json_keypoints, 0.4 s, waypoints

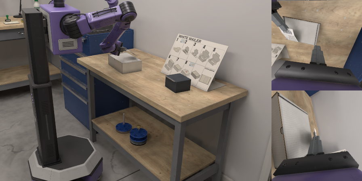R 481 15 158, 82 49 -30, 34 1 94, 0. L 497 205 261, 5 -14 -99, -2 99 -14, 0. Base. Camera -316 -1701 670, 42 81 -40, 89 -45 2
{"right": {"points": [383.0, -44.0, 194.4, 477.7, 15.0, 149.0, 484.5, 15.2, 167.9]}, "left": {"points": [490.5, 221.4, 379.6, 496.7, 214.6, 259.5, 497.2, 194.8, 262.3]}, "base": [0.0, 0.0, 0.000]}

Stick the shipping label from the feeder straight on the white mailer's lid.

{"right": {"points": [377.4, -23.8, 193.8, 471.2, 36.6, 148.5, 478.0, 36.9, 167.4]}, "left": {"points": [490.5, 220.8, 379.7, 496.6, 214.0, 259.7, 497.1, 194.2, 262.5]}}
